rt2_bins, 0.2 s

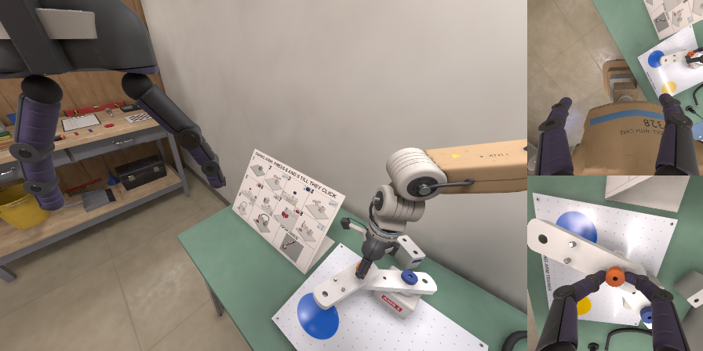R 323 -340 159, 0 0 -100, 60 -80 0, 22, tips 0 -19 146, 0 19 146. L 276 64 546, 0 0 -100, 0 -100 0, 126, tips 0 75 146, 0 -74 147. Base. Camera 102 -22 665, 79 -18 -58, -22 -98 0

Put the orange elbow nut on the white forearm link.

0 128 127 128 128 128 89 240 128 129 127 128 128 128 128 128 128 128 128 128 0 128 128 128 128 128 128 128 128 128
